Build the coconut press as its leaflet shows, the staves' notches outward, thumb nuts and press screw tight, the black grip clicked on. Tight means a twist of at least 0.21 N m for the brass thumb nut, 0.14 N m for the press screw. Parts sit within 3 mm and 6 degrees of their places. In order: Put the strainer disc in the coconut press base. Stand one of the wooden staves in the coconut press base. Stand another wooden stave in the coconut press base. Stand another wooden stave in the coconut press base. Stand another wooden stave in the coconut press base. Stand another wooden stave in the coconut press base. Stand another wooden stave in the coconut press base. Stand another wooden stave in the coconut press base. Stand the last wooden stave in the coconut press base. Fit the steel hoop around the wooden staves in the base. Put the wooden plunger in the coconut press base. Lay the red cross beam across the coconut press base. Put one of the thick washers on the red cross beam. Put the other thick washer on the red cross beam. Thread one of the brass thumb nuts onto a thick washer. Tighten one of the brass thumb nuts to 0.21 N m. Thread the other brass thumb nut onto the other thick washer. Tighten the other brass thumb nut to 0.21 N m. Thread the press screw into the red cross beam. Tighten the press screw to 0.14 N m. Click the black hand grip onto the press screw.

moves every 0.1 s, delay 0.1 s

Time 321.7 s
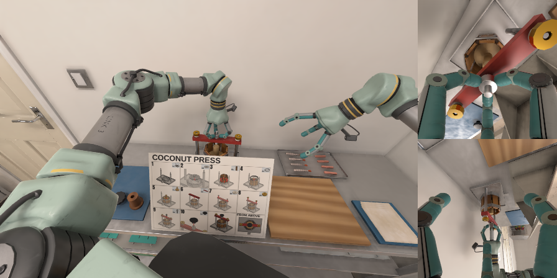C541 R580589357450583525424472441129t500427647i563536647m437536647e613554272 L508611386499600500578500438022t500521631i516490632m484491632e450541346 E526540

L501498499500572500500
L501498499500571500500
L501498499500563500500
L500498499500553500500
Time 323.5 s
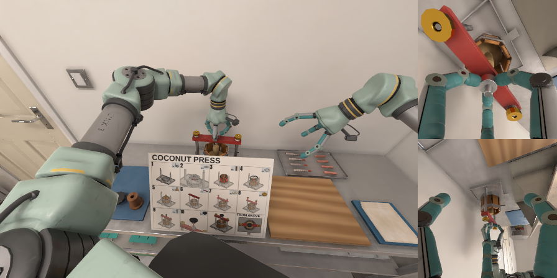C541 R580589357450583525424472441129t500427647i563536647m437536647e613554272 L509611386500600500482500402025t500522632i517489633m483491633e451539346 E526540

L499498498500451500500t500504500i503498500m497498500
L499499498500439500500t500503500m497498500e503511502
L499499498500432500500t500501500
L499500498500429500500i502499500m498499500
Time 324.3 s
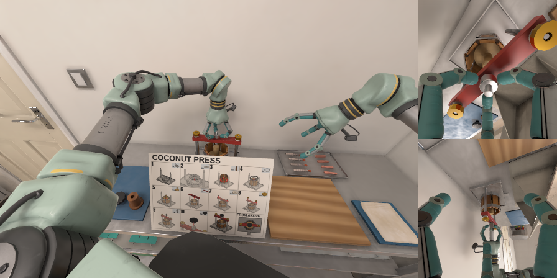C541 R580589357450583525424472441129t500427647i563536647m437536647e613554272 L508611386500600500597500478034t500526633i521488633m478488633e449543347 E526540

L500498498500428500500
L500498498500429501500
L500498498500429501500
L500499498500428500500
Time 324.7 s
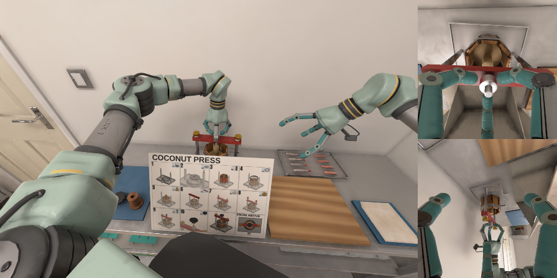C541 R580589357450583525424472441129t500427647i563536647m437536647e613554272 L508611386500600499580501559034t500526633i522487633m478488633e449545347 E526540

L500499498501428500500
L499499498500428500500
L500498497500429500500
L501498498500428500500
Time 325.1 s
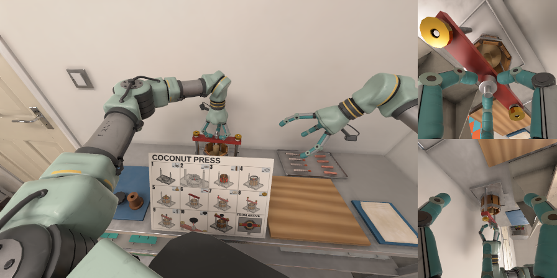C541 R580589357450583525424472441129t500427647i563536647m437536647e613554272 L508611386500600500507500600034t500526633i522487633m478488633e448548347 E526540

L501499498500428500500
L501499499500428500500
L501499498500429500500
L500499498500429500500
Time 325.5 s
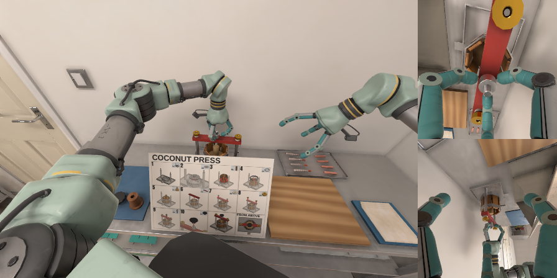C541 R580589357450583525424472441129t500427647i563536647m437536647e613554272 L509611386501600500428500570034t500526633i522487633m478488633e448550347 E526540

L500499498500428500500
L500498499500428500500
L500499499500428500500
Re496500505 L500498499500430500500e507515500
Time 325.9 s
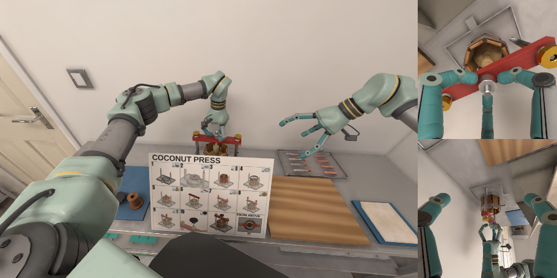C541 R580589357450583525424472441129t500427647i563536647m437536647e613554272 L509611386500600500400500491034t500526633i522487633m478488633e449554348 E526540

L500498499500437500500
L499498498500447500500
L499499498500466500500
hold
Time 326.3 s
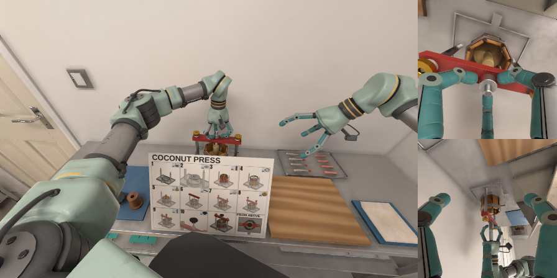C541 R580589357450583525424472441129t500427647i563536647m437536647e613554272 L509611386500600500427500431034t500526633i522487633m478488633e449558347 E526540

hold
hold
L500498499
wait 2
L500499498500501500500t500495500i496502500m504502500
